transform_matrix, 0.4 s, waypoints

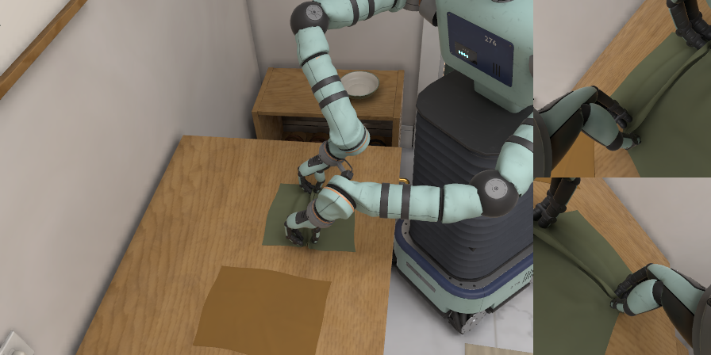R 557 -90 12, 0 1 -100, 73 -69 -1, 0, tips 13 32 104, 18 47 104, 3 41 105. L 666 21 12, 0 -1 -100, -72 69 -1, 18, tips 13 -12 104, 17 -43 106, 4 -42 105. Camera 1005 678 1004, -27 -64 -72, -84 52 -14
right matrix: 0.688 0.726 -0.003 0.557 0.726 -0.688 0.008 -0.090 0.004 -0.008 -1.000 0.012; gripper: 0.000; thumb: 0.013 0.032 0.104; index: 0.018 0.047 0.104; middle: 0.003 0.041 0.105
left matrix: -0.689 -0.725 0.002 0.666 -0.725 0.689 -0.007 0.021 0.004 -0.006 -1.000 0.012; gripper: 0.018; thumb: 0.013 -0.012 0.104; index: 0.017 -0.043 0.106; middle: 0.004 -0.042 0.105

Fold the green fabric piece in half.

right matrix: 0.689 0.725 -0.002 0.559 0.725 -0.689 0.001 -0.091 0.000 -0.002 -1.000 0.005; thumb: 0.014 0.046 0.099; index: 0.017 0.043 0.103; middle: 0.004 0.038 0.103
left matrix: -0.689 -0.725 -0.004 0.667 -0.725 0.689 0.000 0.023 0.003 0.003 -1.000 0.006; gripper: 0.014; index: 0.017 -0.038 0.105; middle: 0.004 -0.039 0.105
